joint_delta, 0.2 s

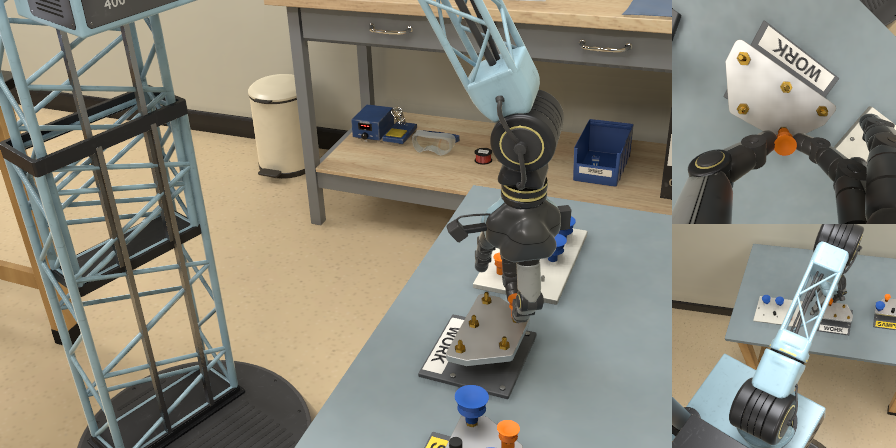R joints -4 71 12 85 -19 28 -115, 747 160 945, -5 3 -100, -77 64 6, 16, tips 0 -20 175, 30 98 175, 0 19 177, -30 98 175. Torso joints 853. Camera 1327 -689 1709, -64 57 -52, 70 71 -8

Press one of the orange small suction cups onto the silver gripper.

R500503500497500500500485t500519492i500500500m500471486r500500500
